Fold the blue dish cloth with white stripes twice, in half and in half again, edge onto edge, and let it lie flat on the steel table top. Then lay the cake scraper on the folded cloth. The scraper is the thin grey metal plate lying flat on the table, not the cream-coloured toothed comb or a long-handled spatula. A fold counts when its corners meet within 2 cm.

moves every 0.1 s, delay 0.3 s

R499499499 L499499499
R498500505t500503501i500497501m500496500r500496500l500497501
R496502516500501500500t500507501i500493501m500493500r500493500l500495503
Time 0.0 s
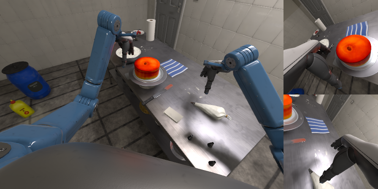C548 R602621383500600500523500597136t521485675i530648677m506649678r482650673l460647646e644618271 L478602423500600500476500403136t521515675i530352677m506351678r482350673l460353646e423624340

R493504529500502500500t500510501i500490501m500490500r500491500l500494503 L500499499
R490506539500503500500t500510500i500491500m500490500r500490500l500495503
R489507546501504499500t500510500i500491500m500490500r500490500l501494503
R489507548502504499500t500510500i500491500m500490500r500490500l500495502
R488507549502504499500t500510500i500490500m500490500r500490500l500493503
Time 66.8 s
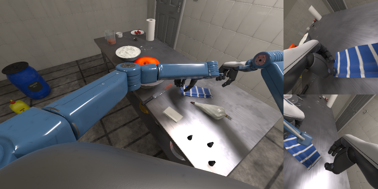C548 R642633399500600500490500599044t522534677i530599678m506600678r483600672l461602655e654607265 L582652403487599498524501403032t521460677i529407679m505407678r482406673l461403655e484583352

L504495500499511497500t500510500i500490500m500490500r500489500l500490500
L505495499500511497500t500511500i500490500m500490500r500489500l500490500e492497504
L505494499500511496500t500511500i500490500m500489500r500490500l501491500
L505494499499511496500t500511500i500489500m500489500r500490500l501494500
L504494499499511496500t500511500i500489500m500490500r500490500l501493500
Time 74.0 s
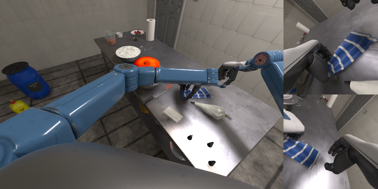C548 R642633399500600500490500599044t522534677i530599678m506600678r483600672l461602655e654607265 L587657395483598501490500400069t517490676i529401678m506400678r482404673l461374655e481585353

hold
L498502498
hold
hold
hold
Li500487501m500503500
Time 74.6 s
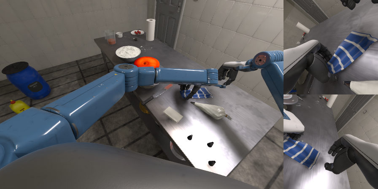C548 R642633399500600500490500599044t522534677i530599678m506600678r483600672l461602655e654607265 L587657395483598502490500400069t517490676i529401678m506400678r482404673l461374655e481585353

Li499485501
Li498484501
L498502500i498483500
Li500484500
Li502485499
Li505489498
Li506497499
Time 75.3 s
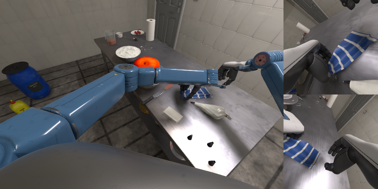C548 R642633399500600500490500599044t522534677i530599678m506600678r483600672l461602655e654607265 L587657395483598502490500400075t517490676i527385678m506403678r482404673l461374655e481585353

Li505507500
Li502515501
hold
L499501498499500500500
hold
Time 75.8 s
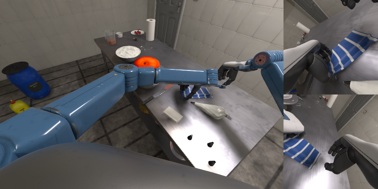C548 R642633399500600500490500599044t522534677i530599678m506600678r483600672l461602655e654607265 L587657395483598502490500400082t517491676i533372677m506403678r482404673l461374655e481585353

hold
Li499513500m500509500
Li498511500m500515494
Lm500515493
Lm500515493
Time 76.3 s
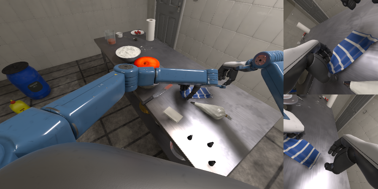C548 R642633399500600500490500599044t522534677i530599678m506600678r483600672l461602655e654607265 L587657395483599502491501400077t517491676i533382677m506403678r482404673l461374655e481585353

Lm500513493
Lm501512494
Lm501511494
Lm501509496
hold
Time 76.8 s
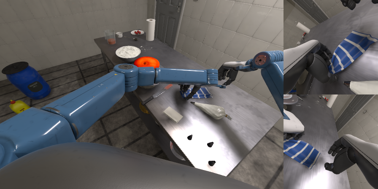C548 R642633399500600500490500599044t522534677i530599678m506600678r483600672l461602655e654607265 L587657395483599502490500400060t517491676i531391677m506426668r482404673l461374655e481585353

hold
hold
L499490499
L498481500
L497475503499498498500
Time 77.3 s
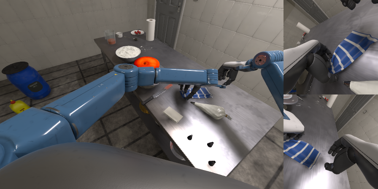C548 R642633399500600500490500599044t522534677i530599678m506600678r483600672l461602655e654607265 L587657395483599502490500400054t517491676i531391677m507439662r482404673l461374655e481585353

L495476506499497495500
L493479511499496492500
L493486511499496492500
L496494505
L499498501500499499500
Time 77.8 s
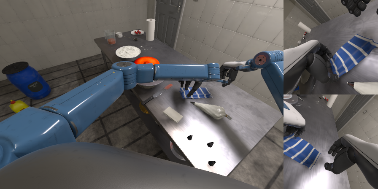C548 R642633399500600500490500599044t522534677i530599678m506600678r483600672l461602655e654607265 L587649396486599501493500400053t518491676i531393677m507439662r482404673l461374655e478582354

L500499499
hold
L498499499
Rt500501500m500499500l500499500 Lt504494501i499499501m499487510r500501500l500501500
R495502500500497499500t500504500i500496500m500496500r500496500l500496500 L499498504499501499500t504490501i499503501m498480516r500505500l500504500
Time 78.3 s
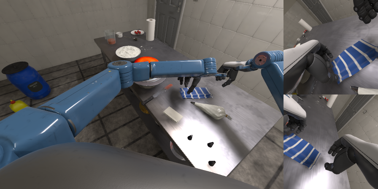C548 R642633399500600500490500599044t522534677i530599678m506600678r483600672l461602655e654607265 L586646399493600499497499400053t518491676i531393677m507439662r482404673l461374655e475582355

R491506500501494499500t500506499i500498499m500499499r500495500 L499497511498503499500t503488500i499507500m498485512r500508500l500507500
R486511501501490498500t499500500i500500501m500499500r500501500l501499500 L498496518497504499500t501489500i500510500m499494505r500510500l500509500
R484515502502487497500t499501500i500499500m500498500r500499500l501499500 L498496521497504499500t500489500i500510500r500506500l500510500
R481517502502486497500t501509498i500495499 L498495523497505498500t500489500i500510500r500506500l500510500
R481517501502486498500t500499500i500499500m500500501r499500500l499500500 L498495523497505498500t500489500i500510500r500505500l500510500
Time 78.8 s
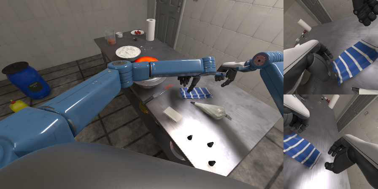C548 R640634399500600500485500599038t522537676i530596678m506597678r483597672l460599655e654608265 L586645401493600498495498400051t521481677i530396678m506421677r482409673l461380655e474582356

R481517502502486498500t500499500i500500501m500499500r500499500l499500500 L498495523497505497500t500489500i500510500l500510500
R482518501502486498500t500507499i500496499m500497499 L498496523498505497500t500489500i500506500l500510500e504496500
R485520501501489498500t500499501i500499500m500499500l501500500 L498496523498505498500t500489500i500506500l500510500e506494499
R490521501501492499500i500501500 L498495523498505498500t500489500i500505500l500510500e509493499
R494521500 L498496519498504498500t500494499l500511500e509495498
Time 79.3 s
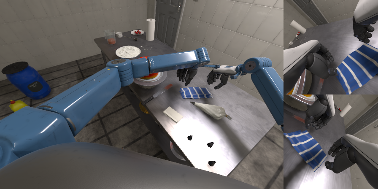C548 R632643400505600504461498592035t521539676i530595678m506596678r482597672l460599655e651611266 L586644413495599491486491401026t522464677i530413678m506420678r482420673l461396655e474580356

R497519499501498500500 L498496516498503498500t500494499l500506500e508493498
R498512499 L499497509499502498500i500502499m500501500l500506500e506495498
Lt500501500i500500499m500500501l500501500
R499499499500501500500 Lt500499500m500499500l500503500
Lt500497499i500502500m500501499
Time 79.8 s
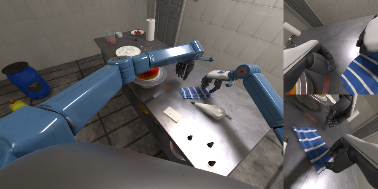C548 R627655401506600507449497586035t521539677i530594678m506595678r483596672l461599655e649615265 L586643424496599486477486404008t522449676i530420678m506420678r482420673l461413655e477576356

Lt501490498i500505499m500503499
Lt501486496i500508498m500504499
R499500499 L498498499t499503502i500497501m500499501
R499502499 L498498499t499506502m500497501
R499503499
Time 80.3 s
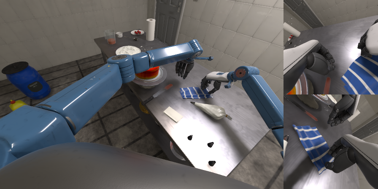C548 R627656401506600507450498586035t521538677i530594678m506595678r483596672l461599655e649615265 L586643425497599486477486404000t522444675i530423677m506422677r482420673l460417655e476576356

hold
R499504500
Rt501499500
hold
R500504499i500501500
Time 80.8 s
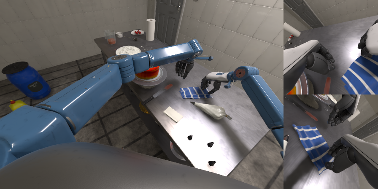C548 R628656401507600506450498586034t521539677i530594678m506595678r483596672l461599655e649616266 L586642425497599486477486404005t521446677i530421678m506420678r482420673l460417655e476576357

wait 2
R499504499
R499504499500500500500
Ri500501501
R499504499499500500500
hold
R500504499500504500500
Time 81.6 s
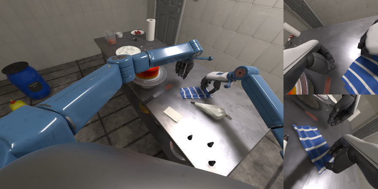C548 R628656402507600506450498586035t521538676i530595678m506595678r483596672l461599655e648615266 L586642426497599486477486404005t521446677i530421678m506420678r482420673l460417655e477576357

R502504501500511499500
R504504502500515499500
R504504503500517500500
R504504502500517500500t500500501
R503504502500517499500
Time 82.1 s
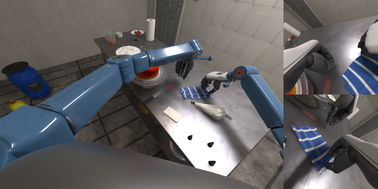C548 R628656402507600505456499590035t521538676i530594678m506595678r483596672l461599655e648616266 L586642425497599486477486404005t521446677i530421678m506420678r482420673l460417655e477576357

R502505501500512499500i500502500
R500505500i500502500
hold
R499505499501500499500
Rt501500500
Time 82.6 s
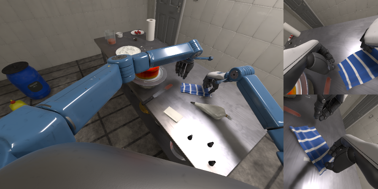C548 R630656404507600502483499599036t521537677i530594678m506595678r483596672l461599655e647618266 L586642426497599486477486404005t521446677i530421678m506420678r482420673l460417655e477576357

Rt501501499i500502500
hold
L503505497e511499497
L509514495e518497495
L514521492501500501500e524501491
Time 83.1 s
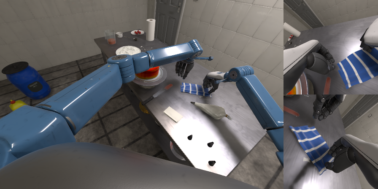C548 R631656404508600502484499599036t521538677i530595678m506595678r483596672l461599655e647618266 L586642426497599486477486404005t521446677i530421678m506420678r482420673l460417655e477576357

Ri500501501 L515523492501499501500e526507488
L512523493
L506521496
L501513498
Rt501500501 L499504499
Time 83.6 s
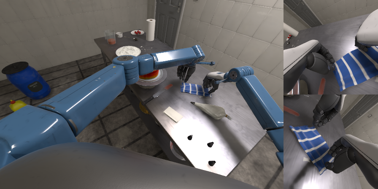C548 R631657404508600503484499599035t521538676i530595678m506595678r483596672l461599655e647618266 L591651423496599486477486404005t521446677i530420678m506420678r482420673l460417655e483576354

L498499499
hold
hold
hold
hold
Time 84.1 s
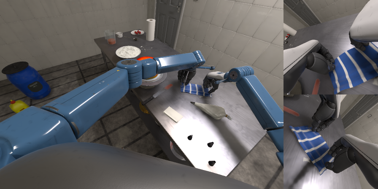C548 R631656404508600503484498599035t521539677i530595678m506595678r483596672l461599655e647618266 L593657422496599487477486404005t521446677i530421678m506420678r482420673l460417655e486579352

L499500499
hold
Rt501499500
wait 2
Rt501499500
hold
L499501499i500499500
Rt501499501
L498501499
Rt501498501 L498501499i501498500
Ri500501500
Li500497501
hold
Rt501498500 L498501497
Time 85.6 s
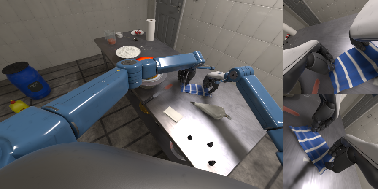C548 R631656404508600503484499599035t521539677i530595678m506595678r483596672l461599655e647618266 L593657422496599487477486404004t521446676i530421677m506420678r482420673l460417655e486579352

L497501494
L495501491
L494501489
L494500488
L494500488
L496501490i500499501
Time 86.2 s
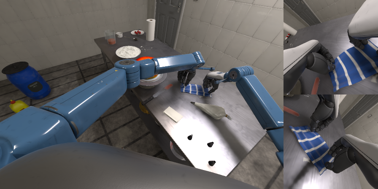C548 R631657404508600503484499599035t521538676i530595678m506595678r483596672l461599655e647618266 L592657420496599487478487403005t521446676i530420678m506420678r482420673l460417655e483580353

L497501494
hold
hold
hold
Lt500501500r500499500
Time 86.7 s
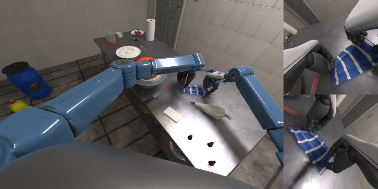C548 R631657404508600503484498599035t521538676i530595678m506595678r483596672l461599655e647618266 L591657416496599487478487403005t521446676i530420679m506420678r482420673l460417655e479581355

Rt501498501 L498501498501500500500t500504500i501495500m500496500r500496500l500496500
L498501496502499500500t500508500i501490500m500493500r500492500l500493500
Ri500502500 L497501494503499500500t500510500i500486500m500490500r500490500l500490500
L497501493503500499500t500511500i500482500m500490500r500490500l500490500
L497501494503500499500t500511500i500481499m500489500r500490500l501490500
L497502495503500500500i500484499r500493500l501493500
Rt501497500 L498501494502500500500i499490500m500495500
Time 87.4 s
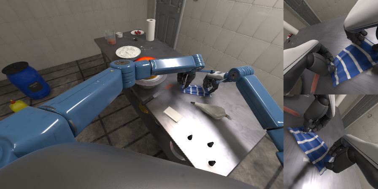C548 R631656404508600503484499599035t521538677i530595678m506595678r483596672l461599655e647618266 L590657415497599490478489403020t521454676i530413678m506413678r482412673l460409655e477581355

Ri500500501 L498501494501500500500i500496501
L498501494501500500500t500496500i500494501m500500501
L498501494501500500500t501488498i500502500m500503499
Rt501498501i500501500 L498501495t502480495i500508499m500506498
L498501498t502477494i500513499m500507498
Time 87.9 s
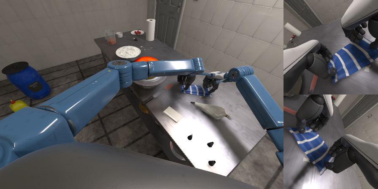C548 R631657404508600503484499599036t521538676i530595678m506595678r483596672l461599655e647618266 L590657413498600495478495403046t521465676i530393677m506401678r482402673l461399655e474582356

Lt501487496i500508499r500501500l500501500
Lt500498500i500503500m500503500r500503500l500503500
Lt499507503i500498501m500501501r500504500l500504500
Lt499510504i500496502m500500501
Lt499509503r500502500l500502500
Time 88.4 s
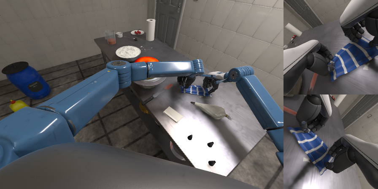C548 R631656404508600503484498599035t521538677i530595678m506595678r483596672l461599655e647618266 L589657411498600496478496402012t523439671i530403676m506408676r482402673l461399655e473583356

Lr500502500l500502500
Ri501500500 Lt500503501
Lt499514502i500502501m500494501r500496500l500496500
Lm500493501r500494500l500494500
Ri499500500
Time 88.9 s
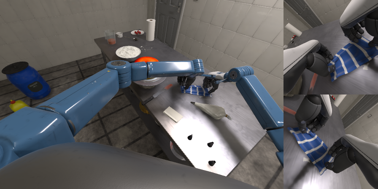C548 R631657404508600503484498599035t521538677i530595678m506595678r483596672l461599655e647618266 L590657411498600496478496403024t522451675i530401677m506409677r482406673l461404655e473583356

hold
hold
Li500499500
hold
L498501497500500500500t501504500i500495501m500496500r500497500l500497500
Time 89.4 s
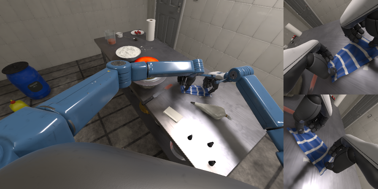C548 R631657404508600503484499599035t521538677i530595678m506595678r483596672l461599655e647618266 L590657411498600497478496402040t521464677i530403678m506402678r482401673l461398655e473583356

L498502496t501508500i500491501m500493500r500493500l500493500
L498502496501501500500t500510500i500486500m500491500r500491500l500490500
L498502496t500511500i501482500m500490500r500490500l500490500
L498502496t500511500i501481499m500489500r500490500l500490499
L498501496t500511500i500482499m500489500r500490500l500492500
L498502496i500488499m500491500l500494500
L497501496t500503500m500493500
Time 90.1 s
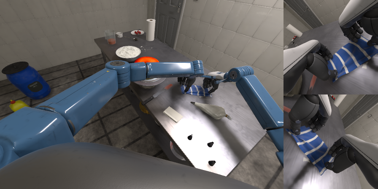C548 R631657404508600503483499599035t521538677i530595678m506595678r483596672l461599655e647618266 L589657410499600498477498403062t521475677i530390678m506392678r482391673l461387656e471583357

Ri501500500 L497501496500499500500i500499500
L498502496i500504501
L499502495t500494500m500501501r500502500l500502500
L498502495t501485499i499509501m500505500
L498502495t501477497i499513500m500508500
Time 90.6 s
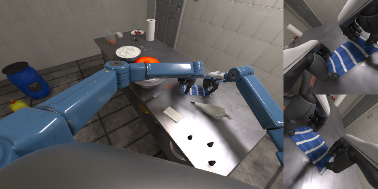C548 R631657404508600503484499599035t521538677i530595678m506595678r483596672l461599655e647618266 L589657408499600499478499402088t521485677i530372677m506379677r482381673l461378655e470584357

L498502496t501480497i500513499m500508499r500503500l500502500
Ri499500500 L498502497t500491499i500510500m500507500r500506500l500505500
Lt500500501i500506500m500506500r500508500l500508500
Lt499504501m500505500r500508500l500508500
Lm500504500r500507500l500507500
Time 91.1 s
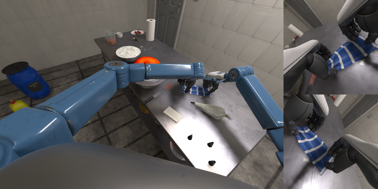C548 R631657404508600503484499599035t521538677i530594678m506595678r483596672l461599655e647618266 L588657406499600499478499402055t522463674i529386678m506386677r482384673l461381655e470584357

Lt500503501
Lt500503501i500501500m500501501
Lt500503501r500502500l500501500
Ri500501501 Ll500502500
Lm500501500
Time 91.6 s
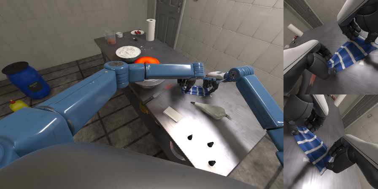C548 R631657404508600503484499599035t521538677i530594678m506595678r483596672l461599655e647618266 L588657406499600499478499402051t522465675i529391678m506394677r482395673l461393655e470584357

hold
L499502498501500500500t500501500
L499504498503500500500
Ri501501500 L499504498504501499500t500502500
hold
L498505499
Rt501497500i500501500 L498505499501499500500
